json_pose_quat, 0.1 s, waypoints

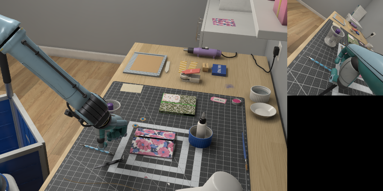R 379 432 41, 0 0 -100, -58 82 0, 9, tips 21 37 128, 21 75 129, 8 52 89, -12 48 79, -26 46 71. Camera 1239 8 814, -72 47 -51, 54 84 3
{"arm": {"position": [0.379, 0.432, 0.041], "rotation": [0.001, -0.304, 0.953, 0.002], "gripper": 0.009, "thumb": [0.021, 0.037, 0.128], "index": [0.021, 0.075, 0.129], "middle": [0.008, 0.052, 0.089], "ring": [-0.012, 0.048, 0.079], "little": [-0.026, 0.046, 0.071]}}

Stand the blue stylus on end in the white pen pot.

{"arm": {"position": [0.380, 0.432, 0.041], "rotation": [0.003, -0.304, 0.953, 0.000], "thumb": [0.021, 0.037, 0.127], "middle": [0.007, 0.052, 0.088], "ring": [-0.013, 0.048, 0.079], "little": [-0.025, 0.046, 0.071]}}
